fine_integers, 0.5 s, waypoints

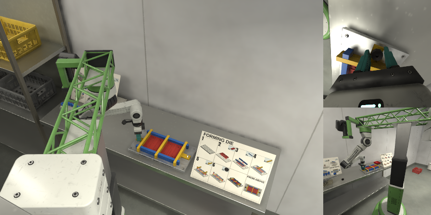R 509 -143 47, -1 -1 -100, 99 10 -1, 40. Base. Camera -844 -316 1475, 76 1 -65, 0 -100 -1
50866,-14287,4699,-21044,-23321,128,3968,0,0,0

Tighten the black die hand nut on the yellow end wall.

50889,-14277,4654,-6463,-30737,66,3967,-1,-4,0
